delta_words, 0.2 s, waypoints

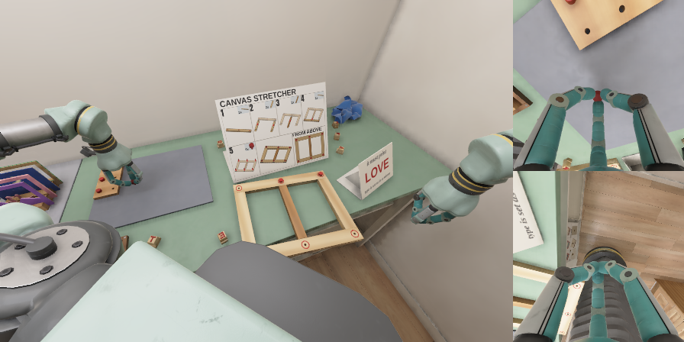R 438 463 242, 0 100 1, 2 1 -100, 0, tips 0 -6 146, 4 3 147, -5 2 147. L -428 501 406, -1 100 0, -35 0 94, 10, tips 0 12 146, 12 -7 146, -11 -7 146. Base. Head 27 48. Camera 1419, 0 75 67, 100 0 0

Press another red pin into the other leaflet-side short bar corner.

R right 0 open 48t500529478i465479464m537480462 L right 87 near 2 ccw 7 tipright 1 close 10t500488494i485509491m514508492 B500500500
